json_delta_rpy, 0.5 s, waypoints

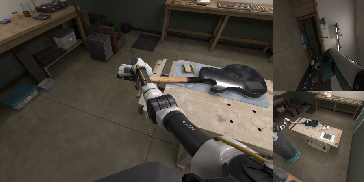R 743 -140 78, 66 1 -75, 27 93 25, 14, tips 14 27 124, 15 67 125, 7 45 64, -10 42 57, -22 41 51. Base. Head -18 48. Camera 68 -27 661, 64 -20 -74, -31 -95 0

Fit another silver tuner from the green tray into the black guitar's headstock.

{"arm": {"position": {"x": -33.5, "y": -58.9, "z": 39.8}, "rotation": {"roll": 2.5, "pitch": 5.1, "yaw": -5.0}, "grip": 0.09, "thumb": {"thumb_x": 1.0, "thumb_y": 2.9, "thumb_z": 0.0}, "index": {"index_x": 0.0, "index_y": -3.7, "index_z": -1.0}, "middle": {"middle_x": -1.0, "middle_y": -1.1, "middle_z": 10.2}, "ring": {"ring_x": 0.1, "ring_y": -1.9, "ring_z": 9.1}, "little": {"little_x": 0.7, "little_y": -2.2, "little_z": 7.7}}}
